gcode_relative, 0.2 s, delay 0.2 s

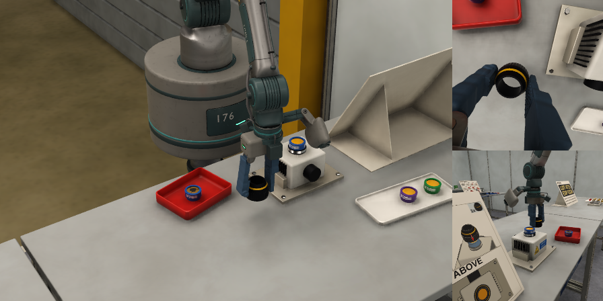R 565 -133 80, 1 0 -100, 10 100 0, 54. Base. Camera 1738 -910 1082, -73 42 -54, 50 86 -1

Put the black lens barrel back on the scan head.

G91 G1 X-10.9 Y23.9 Z23.1 A0.0 B0.0 C0.0 S44.2
